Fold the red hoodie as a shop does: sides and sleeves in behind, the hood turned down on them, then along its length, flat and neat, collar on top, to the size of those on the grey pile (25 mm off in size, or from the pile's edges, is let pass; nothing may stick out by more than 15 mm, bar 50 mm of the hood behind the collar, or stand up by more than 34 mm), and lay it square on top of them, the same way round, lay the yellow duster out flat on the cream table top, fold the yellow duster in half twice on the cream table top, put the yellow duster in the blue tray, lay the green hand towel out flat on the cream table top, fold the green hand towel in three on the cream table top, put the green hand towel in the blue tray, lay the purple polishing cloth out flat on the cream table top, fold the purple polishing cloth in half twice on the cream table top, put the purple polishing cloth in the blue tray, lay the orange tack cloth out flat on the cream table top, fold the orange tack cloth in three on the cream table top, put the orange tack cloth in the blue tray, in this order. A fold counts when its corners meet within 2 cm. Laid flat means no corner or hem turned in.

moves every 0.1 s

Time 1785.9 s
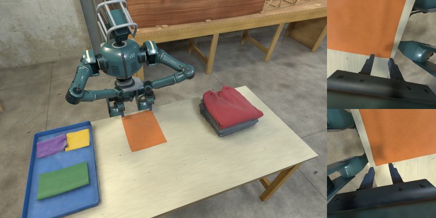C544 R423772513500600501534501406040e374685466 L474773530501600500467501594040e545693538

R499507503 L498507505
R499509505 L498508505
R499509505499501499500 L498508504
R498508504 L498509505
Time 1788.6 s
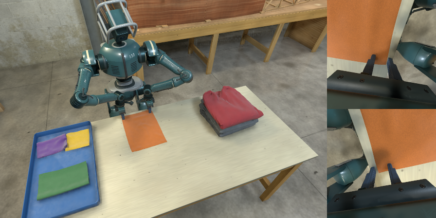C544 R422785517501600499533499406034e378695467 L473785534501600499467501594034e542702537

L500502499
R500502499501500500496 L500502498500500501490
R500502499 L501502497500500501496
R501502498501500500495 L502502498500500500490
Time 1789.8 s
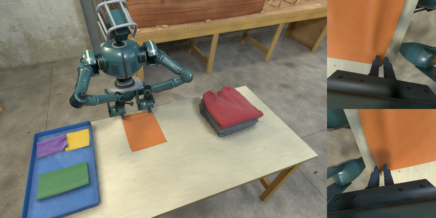C544 R423785515501600499533498406013e377694467 L473785532501600499467501594013e542701537

L502502497
R500503498501500500497 L502503497500500500497
R500503497
R501502497500500500497 L502502497500500500497
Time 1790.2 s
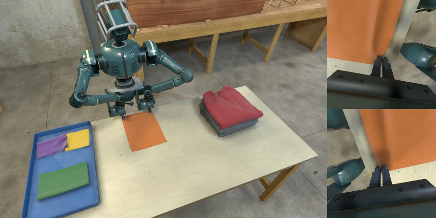C544 R423785514501600499533499406007e376693467 L473785532500600499467501594007e543701537

R501503497
R500503497 L502503497
hold
R500502498
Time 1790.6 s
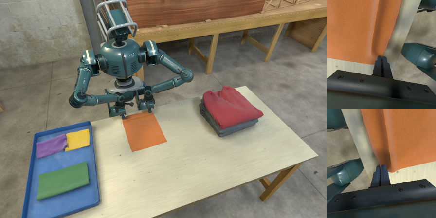C544 R423785513501600499533499406002e376693467 L473785531500600499467501594003e543701537

hold
R499503499 L502502499
R499503499
hold
L501503499
hold
hold
hold
R499502499
hold
R499503499 L502502499
hold
hold
L501503499
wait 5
L501502499
hold
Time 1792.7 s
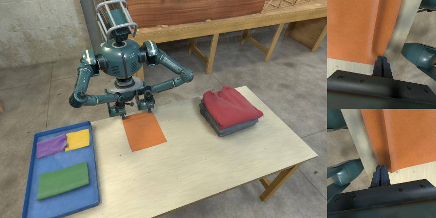C544 R424785513501600499533499406002e376693467 L473784531500600499467501594003e543701537

hold
R499502499 L501503499
hold
R499503499
hold
hold
L501502499
hold
L501503499
hold
hold
hold
hold
L501502499
hold
hold
L501503499
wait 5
L501502499
hold
hold
R499502499 L501503499
hold
R499503499
hold
hold
hold
hold
R500497497501501501500 L503497497
R501491494501501502500 L504491494501500500500
R502487493502500502500 L503486492502499500500
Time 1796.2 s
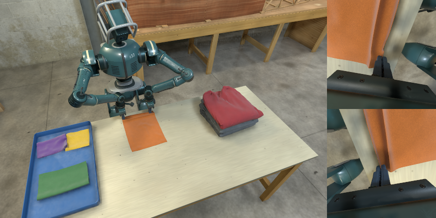C544 R424783512500600500533500405002e376691467 L474783529500600499467501594003e544699538

R501486494 L503485492502499500500
R502487491502500501500 L504486491502500500500
R504487489503500501500 L504487490503500500500
R505487488503500501500 L505487489503500501500
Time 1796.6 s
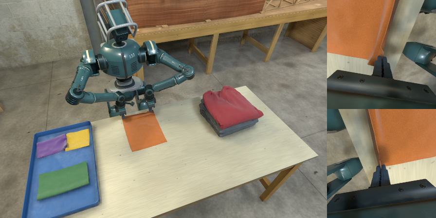C544 R425777508499600504533504406002e374685466 L476776525499600503466497594003e545694538

R505487488503500501500 L505486488503500501500
R505487488503500501500 L505486489503500501500
R504487489503500502500 L505487489503500501500
R505490487503500502500 L506490487503500500500
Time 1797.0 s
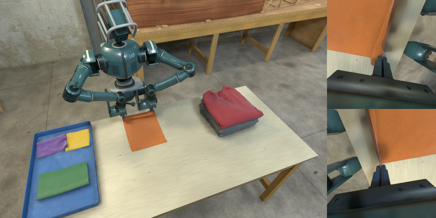C544 R427771503497600508533509406002e371680466 L478770520497600507467492594003e546688539

R506493485503500501500 L507494485503500500500
R505494484503500501500 L507495483504500501500
R505494485504500501500 L507495484504500501500
R505495485504500501500 L507495484503500501500
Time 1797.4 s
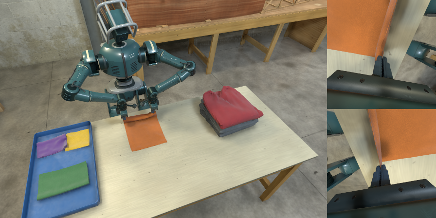C544 R430767496495599514532515407002e370679466 L481767513496599513467486593003e546686538

R505496484503500502500 L506496485503500501500
R505499484503500502500 L506499484503500501500
R505503484503500501500 L507503484503500501500
R505505484503500501500 L507505485503500500500e495500493
